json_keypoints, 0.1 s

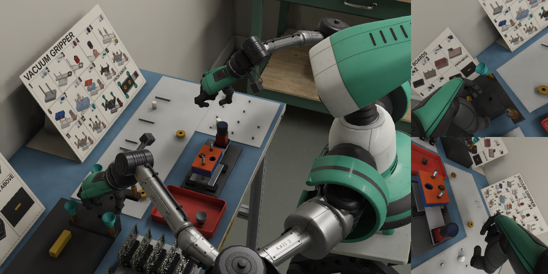R 485 -156 114, 13 -20 -97, 83 55 -1, 15, tips 17 26 107, 17 68 107, 6 43 74, -10 40 66, -21 39 59. L 586 304 121, -1 -1 -100, -100 -1 1, 50, tips 15 -13 124, 24 -78 125, 6 -78 126, -10 -42 56, -22 -41 51. Base. Camera 28 1088 1169, 27 -70 -66, -93 -37 0
{"right": {"points": [469.6, -131.6, 230.8, 470.3, -165.9, 114.5, 499.4, -146.5, 114.2], "thumb": [17.1, 25.9, 106.7], "index": [17.1, 68.4, 107.5], "middle": [6.5, 43.2, 74.1], "ring": [-9.9, 40.0, 66.1], "little": [-21.5, 38.8, 59.3]}, "left": {"points": [587.6, 305.6, 240.8, 551.4, 303.6, 121.2, 621.5, 304.3, 120.5], "thumb": [15.4, -13.1, 124.4], "index": [24.0, -78.3, 125.3], "middle": [6.0, -78.3, 125.6], "ring": [-10.3, -42.0, 56.0], "little": [-21.8, -41.5, 51.0]}, "base": [0.0, 0.0, 0.000]}

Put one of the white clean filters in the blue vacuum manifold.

{"right": {"points": [472.3, -164.1, 196.4, 472.8, -198.6, 80.1, 502.0, -179.2, 79.8], "index": [16.8, 68.4, 107.4], "middle": [6.5, 43.4, 73.6], "ring": [-10.0, 40.7, 65.8], "little": [-20.9, 38.8, 59.1]}, "left": {"points": [587.4, 305.5, 242.1, 558.4, 303.8, 122.4, 614.0, 304.3, 121.9], "thumb": [17.4, -43.8, 117.9], "index": [22.6, -63.7, 122.7], "middle": [6.0, -61.7, 120.5], "ring": [-10.5, -42.3, 55.7], "little": [-21.4, -41.5, 51.0]}, "base": [0.0, 0.1, 0.000]}
